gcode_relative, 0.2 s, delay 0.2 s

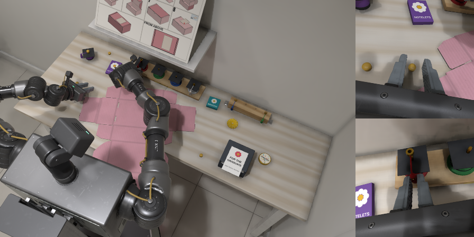R 719 117 837, 77 2 -64, 2 -100 0, 11. L 546 294 817, 77 -22 -60, -27 -96 0, 28. Camera -146 -412 2138, 46 16 -87, 38 -93 3

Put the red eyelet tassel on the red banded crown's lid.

T1 G91 G1 X0.5 Y-0.1 Z-0.7 A0.0 B0.0 C0.0 S0.0
